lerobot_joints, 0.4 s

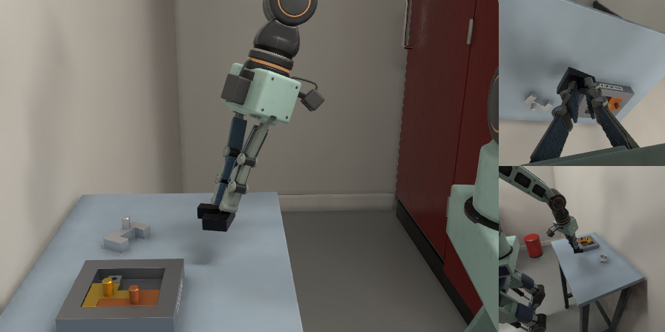R joints 90 31 85 133 -28 32 -26, 424 -36 107, 29 24 -93, -62 79 1, 12. Torso joints 381. Camera 314 691 408, 10 -94 -33, -99 -11 0
{"j1.pos": 90.1, "j2.pos": 31.2, "j3.pos": 84.7, "j4.pos": 132.6, "j5.pos": -28.4, "j6.pos": 31.8, "j7.pos": -25.8, "grip.pos": 9, "t1.pos": 380.6}

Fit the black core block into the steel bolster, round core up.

{"j1.pos": 79.5, "j2.pos": 17.9, "j3.pos": 78.6, "j4.pos": 134.4, "j5.pos": -21.4, "j6.pos": 23.0, "j7.pos": -6.6, "grip.pos": 0, "t1.pos": 380.7}
